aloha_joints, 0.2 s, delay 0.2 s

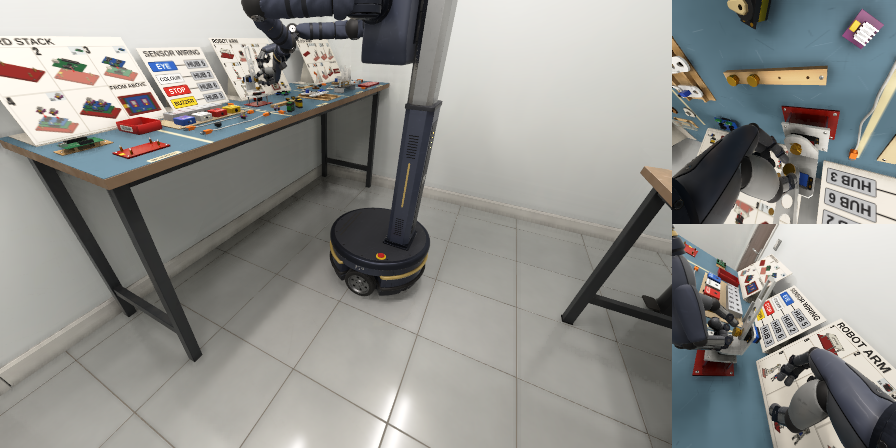R joints 77 26 -81 62 102 -39 -31, 706 -52 984, 15 21 -97, 55 79 26, 33, tips 15 23 124, 24 71 125, 7 71 125, -10 40 66, -21 39 59. L joints 89 25 -110 99 35 -59 -41, 642 88 959, 90 34 -27, 1 61 79, 7, tips 16 -32 124, 16 -63 125, 6 -44 74, -10 -41 65, -21 -39 59. Torso joints 727. Base. Camera -370 1202 1127, 39 -73 -55, -88 -48 2
[1.545, 0.439, -1.929, 1.720, 0.604, -1.037, -0.711, 0.07, 0.016, -0.032, 0.124, 0.016, -0.063, 0.125, 0.006, -0.044, 0.074, -0.010, -0.041, 0.065, -0.021, -0.039, 0.059, 1.349, 0.450, -1.419, 1.090, 1.779, -0.687, -0.535, 0.34, 0.015, 0.023, 0.124, 0.024, 0.071, 0.125, 0.007, 0.071, 0.125, -0.010, 0.040, 0.066, -0.021, 0.039, 0.059, 0.727, 0.000, 0.000, 0.000]

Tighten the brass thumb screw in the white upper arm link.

[1.544, 0.438, -1.927, 1.717, 0.603, -1.034, -0.713, 0.16, 0.015, -0.026, 0.124, 0.016, -0.068, 0.125, 0.006, -0.043, 0.074, -0.010, -0.041, 0.065, -0.021, -0.039, 0.060, 1.349, 0.450, -1.419, 1.090, 1.779, -0.686, -0.535, 0.34, 0.015, 0.023, 0.124, 0.024, 0.070, 0.125, 0.007, 0.071, 0.125, -0.010, 0.040, 0.067, -0.021, 0.039, 0.059, 0.727, 0.000, 0.000, 0.000]
